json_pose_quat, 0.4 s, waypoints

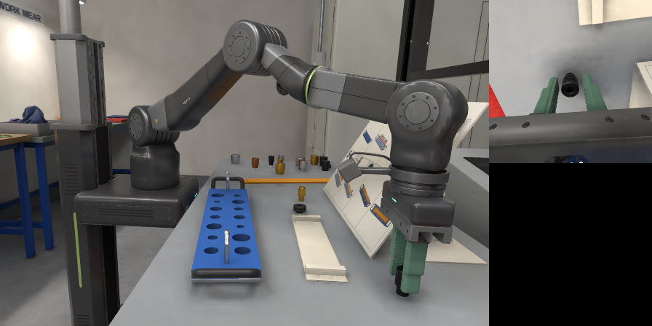R 583 -529 29, 0 0 -100, 3 100 0, 33. Base. Camera 380 -954 264, -5 98 -20, 100 6 2
{"arm": {"position": [0.583, -0.529, 0.029], "rotation": [0.001, -0.013, -1.000, -0.001], "gripper": 0.033}, "base": [0.000, 0.000, 0.000]}

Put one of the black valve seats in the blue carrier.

{"arm": {"position": [0.583, -0.529, 0.036], "gripper": 0.000}}
